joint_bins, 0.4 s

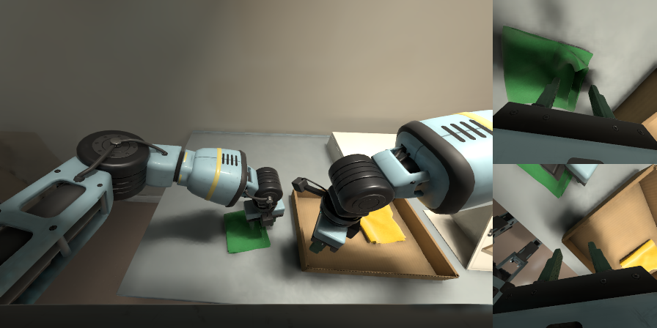R joints 135 40 -125 136 91 -64 29, 329 -174 153, 0 0 -100, 86 -50 0, 50. L joints 105 1 -113 85 -94 67 -83, 425 -51 22, 0 0 -100, 19 -98 0, 56. Torso joints 459. Base. Head 0 46. Camera 162 0 577, 70 0 -72, 0 -100 0

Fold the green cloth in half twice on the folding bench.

128 128 128 128 128 128 128 115 127 125 129 119 130 129 122 105 128 128 128 128 128 128
